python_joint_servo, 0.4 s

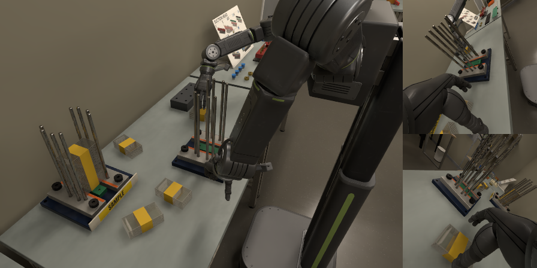R joints 68 31 -90 79 106 -53 -61, 510 -50 87, 0 0 -100, -11 99 0, 76, tips 12 -5 104, 20 83 105, 5 83 105, -8 34 56, -18 33 50. L joints -12 125 -57 124 42 26 21, 259 406 139, 0 0 -100, -65 76 0, 76, tips 13 5 105, 20 -84 106, 5 -84 106, -8 -34 55, -18 -33 50. Torso joints 847. Base. Camera 103 882 691, 33 -72 -61, -91 -42 1
right.servo_j([1.189, 0.539, -1.563, 1.373, 1.855, -0.928, -1.068])
right.gripper.move(0.076)
right.move_thumb(0.012, -0.005, 0.104)
right.move_index(0.020, 0.083, 0.105)
right.move_middle(0.005, 0.083, 0.105)
right.move_ring(-0.008, 0.034, 0.056)
right.move_little(-0.018, 0.033, 0.050)
left.servo_j([-0.207, 2.185, -0.993, 2.166, 0.728, 0.454, 0.358])
left.gripper.move(0.076)
left.move_thumb(0.013, 0.005, 0.105)
left.move_index(0.020, -0.084, 0.106)
left.move_middle(0.005, -0.084, 0.106)
left.move_ring(-0.008, -0.034, 0.055)
left.move_little(-0.018, -0.033, 0.050)
torso.move(0.847)
base.move(0.000, 0.000, 0.000)

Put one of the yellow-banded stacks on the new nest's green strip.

right.servo_j([1.154, 0.519, -1.560, 1.331, 1.848, -0.912, -1.102])
right.gripper.move(0.075)
right.move_thumb(0.012, -0.004, 0.104)
right.move_index(0.020, 0.083, 0.106)
right.move_ring(-0.008, 0.034, 0.055)
left.servo_j([-0.231, 2.206, -0.976, 2.158, 0.701, 0.484, 0.371])
left.move_index(0.020, -0.083, 0.106)
left.move_little(-0.018, -0.033, 0.049)
